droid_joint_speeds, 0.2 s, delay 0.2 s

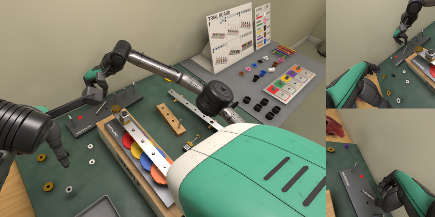R joints 122 7 -76 50 83 -71 8, 726 37 113, 0 1 -100, 81 58 0, 14, tips 14 27 124, 20 58 126, 3 53 125, -10 40 66, -22 40 59. L joints 122 53 -46 110 81 -115 49, 498 223 247, 0 0 -100, -100 0 0, 96, tips 15 12 123, 21 -106 124, 4 -106 125, -13 -107 122, -28 -104 102. Torso joints 79. Base. Camera 201 189 621, 48 -46 -75, -62 -78 8

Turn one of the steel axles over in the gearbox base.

[0.00, -0.01, 0.00, -0.01, 0.00, 0.00, 0.00, 0.86, 0.000, 0.000, 0.000, 0.000, 0.000, 0.000, 0.000, 0.000, 0.000, 0.000, 0.000, 0.000, 0.000, 0.000, 0.000, 0.00, 0.01, 0.00, 0.00, 0.00, 0.00, 0.00, 0.00, 0.000, 0.000, 0.000, 0.000, 0.000, 0.000, 0.000, 0.000, 0.000, 0.000, 0.000, 0.000, 0.000, 0.000, 0.000, 0.000, 0.000, 0.000, 0.00]
